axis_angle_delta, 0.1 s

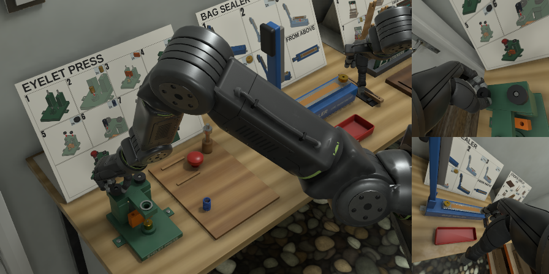R 466 89 279, 0 0 -100, 100 0 0, 81, tips 13 -10 103, 18 89 104, 3 89 105, -11 90 102, -24 88 86. L 311 620 112, -1 0 -100, -34 -94 0, 18, tips 14 -22 104, 20 -52 106, 6 -54 105, -8 -34 48, -18 -34 43. Base. Camera -425 475 939, 73 -5 -68, -5 -100 1

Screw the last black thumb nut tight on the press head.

right position: 0.0 0.0 0.0; rotation: 0.02 -0.99 -0.16 0.1
left position: -0.1 0.0 -0.1; rotation: -0.01 -0.02 -1.00 21.5; gripper: 0.3; thumb: -0.1 -2.2 -0.7; index: -0.1 1.1 -0.5; middle: -0.1 1.1 -0.4; ring: 0.0 -0.1 -0.1; little: 0.0 -0.1 0.0
base: 0.0 0.0 0.0
